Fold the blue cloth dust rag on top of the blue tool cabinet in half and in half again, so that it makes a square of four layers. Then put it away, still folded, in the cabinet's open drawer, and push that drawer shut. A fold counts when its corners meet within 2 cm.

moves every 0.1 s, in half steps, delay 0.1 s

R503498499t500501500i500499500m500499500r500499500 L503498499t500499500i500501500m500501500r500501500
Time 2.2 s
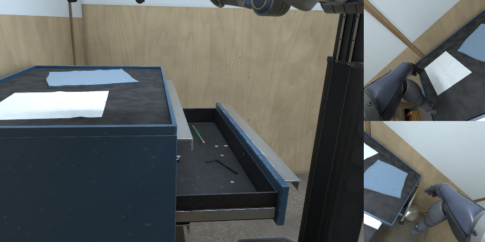C519 R468477536500600500400500490096t515488623i521606624m504606625r487607622l472604602e539473582 L466492397500600500600500510096t515512623i521394624m504394625r487393622l472396602e537483351

R498508495500496500500t500509501i500491501m500491500r500491500l500493504 L502506511t500491501i500509501m500509500r500509500l500507504
R491522490500490500500t500511501i500487501m500488500r500488500l500491505 L499516532500502500500t500489501i500513501m500512500r500512500l500509505
R481540482499482502500t500515501i500486501m500488500r500488500l501491504 L497528554499504502500t500485501i500514501m500512500r500512500l500509504
R472554477499476502500t500513500i500488500m500488500r500488500l501490504 L494538574499504502500t500487500i500512500m500512500r500512500l501510504
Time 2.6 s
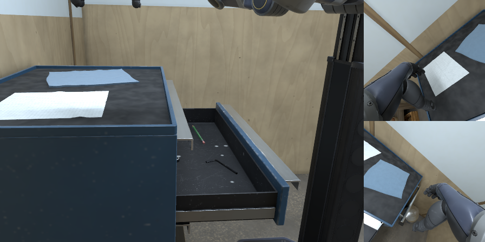C519 R467480534500600500401500485083t515497624i521595625m504597625r487597622l472597606e538475581 L466494401500600500600500509084t515503624i521405625m504403625r488403622l472403606e535484352

R469560474499474502500t500513500i500488500m500488500r500488500l500492503 L493542583499506502500t500487500i500512500m500512500r500512500l501508503e463510536
R468562471499474502500t500513500i500489500m500488500r500488500l500490502 L494544585501506503500t500487500i500511500m500512500r500512500l500510502e465512536
R471562470499472502500t500506500i500495500m500489500r500490500l500492500 L497544584501504503500t500494500i500505500m500511500r500511500l500508501e463514542
R470560472499472502500t500504500i500495500m500495500r500495500l500496500 L495542583501506503500t500496500i500505500m500505500r500505500l500508500e465514543
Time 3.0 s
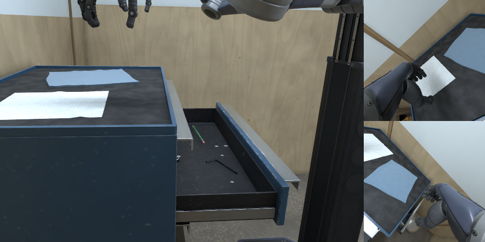C519 R459494528499600500406499466053t515513624i521580626m504582625r488582622l473585610e534485580 L463504420499600500600501505054t515487624i521420626m504418625r488417622l473415610e528487359

R470560472499474504500t500502500m500496500r500496500l500497500 L495542583499506502500t500498500m500504500r500504500l500503499
R470562472499474504500m500500499l500497500 L495544583499504502500m500500499l500503499
R470564472499472502500t500507499i500496499m500498499r500499500 L495546583501504503500t500493499i500504499m500502499r500501500
R470562472499472502500t500501500i500498500m500499500e482534480 L493546583501506503500t500499500i500502500m500501500e470516553
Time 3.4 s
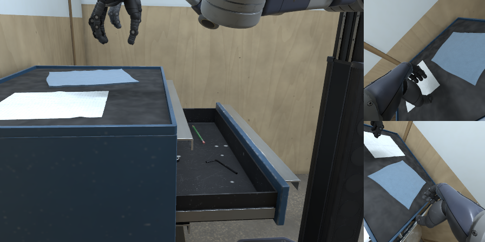C519 R452507522498600499415498447047t515516624i521577626m504578625r488577622l473580609e530495576 L462514438498600500600502501047t515484624i521423626m504422625r488423622l473420609e520490370

R470564472499476502500t500505499i500497499m500498500e482532480 L494548581501506503500t500495499i500503499m500502500e474514554
R472566473499480502500t500498500i500502500m500500501e481534476 L495550577499504502500t500502500i500498500m500500501e475518555
R473566475499482502500e484534475 L495552571499504502500e480520554
R477564476499484502500e486530475 L496550563e486520548
